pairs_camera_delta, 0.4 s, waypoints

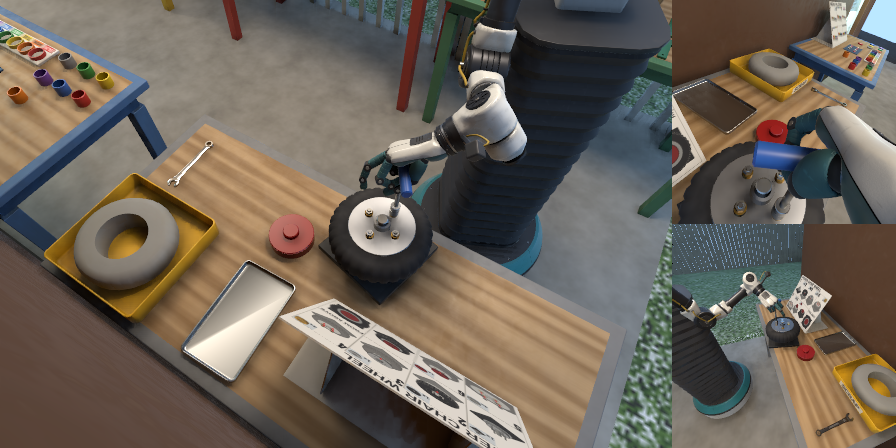R 111 -57 815, -23 77 60, -96 -29 1, 1, tips 20 61 113, 20 48 82, 4 106 126, -6 33 55, -23 38 55. Base. Camera 887, -1 -51 -86

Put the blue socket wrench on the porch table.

position x=+0 y=-3 z=+1 rotation rx=+0.4 ry=+4.7 rz=+8.6 grip=-1 thumb thumb_x=+4 thumb_y=+18 thumb_z=-14 index index_x=-1 index_y=-3 index_z=+0 middle middle_x=+0 middle_y=+0 middle_z=+0 ring ring_x=+0 ring_y=+1 ring_z=+0 little little_x=+3 little_y=-1 little_z=-3 | base forward=+0 left=+0 turn_left=+0.0
